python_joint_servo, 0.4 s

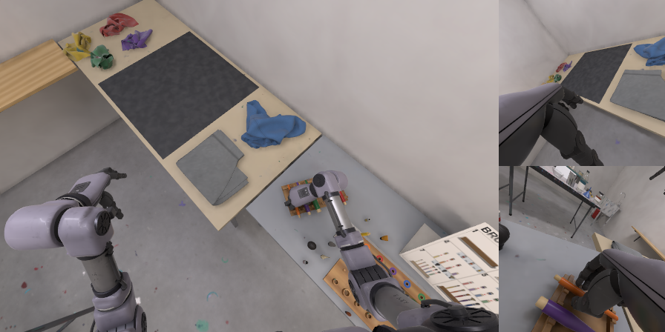R joints -3 13 91 50 -90 -91, 339 -250 810, -2 0 -100, -2 100 0, 20, tips 15 30 125, 22 64 125, 5 64 125, -11 40 66, -27 37 60. L joints 7 16 135 14 -103 12, 440 311 1122, 0 0 -100, -100 0 0, 96, tips 15 12 123, 26 -105 124, 5 -106 125, -16 -106 122, -40 -102 103. Torso joints 597. Base. Head -14 68. Camera 216 -13 1685, 37 -9 -93, -23 -97 0
right.servo_j([-0.048, 0.222, 1.587, 0.868, -1.572, -1.590])
right.gripper.move(0.020)
right.move_thumb(0.015, 0.030, 0.125)
right.move_index(0.022, 0.064, 0.125)
right.move_middle(0.005, 0.064, 0.125)
right.move_ring(-0.011, 0.040, 0.066)
right.move_little(-0.027, 0.037, 0.060)
left.servo_j([0.115, 0.287, 2.353, 0.252, -1.796, 0.206])
left.gripper.move(0.096)
left.move_thumb(0.015, 0.012, 0.123)
left.move_index(0.026, -0.105, 0.124)
left.move_middle(0.005, -0.106, 0.125)
left.move_ring(-0.016, -0.106, 0.122)
left.move_little(-0.040, -0.102, 0.103)
torso.move(0.597)
base.move(0.000, 0.000, 0.000)
head.move(-0.236, 1.182)

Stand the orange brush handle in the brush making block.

right.servo_j([-0.046, 0.219, 1.577, 0.864, -1.566, -1.598])
right.gripper.move(0.019)
right.move_thumb(0.015, 0.031, 0.125)
right.move_index(0.022, 0.063, 0.125)
right.move_ring(-0.011, 0.039, 0.066)
right.move_little(-0.027, 0.037, 0.059)
